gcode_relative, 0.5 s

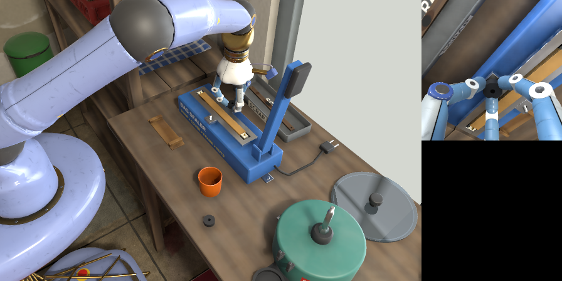R 602 -3 889, 0 2 -100, -98 -18 -1, 20, tips 0 -17 146, 16 9 146, -16 9 146. Base. Camera 112 -605 1562, 39 56 -73, 82 -57 0

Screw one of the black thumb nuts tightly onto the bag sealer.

G91 G1 X-1.6 Y-1.0 Z-0.8 A-0.5 B0.9 C-63.6 S5.7
M100 (index) 0.6 0.2 0.9
M100 (middle) -0.4 -1.6 0.1
